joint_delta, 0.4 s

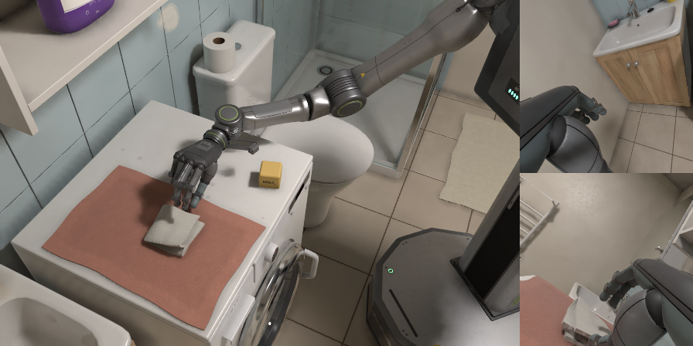R joints 40 18 51 101 -45 -84, 873 -189 65, 53 53 -66, 47 46 75, 52, tips 18 21 148, 28 91 149, 7 91 149, -12 48 78, -25 47 71. L joints 31 50 98 46 -88 14, 688 496 165, 0 0 -100, -100 0 0, 114, tips 18 13 147, 25 -124 148, 5 -124 149, -15 -125 145, -33 -123 122. Torso joints 761. Camera 957 555 992, -22 -63 -75, -95 33 1

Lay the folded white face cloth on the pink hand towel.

R552504583155398831501t500500500i499501500m500500500l500500500 L500499499499500499500
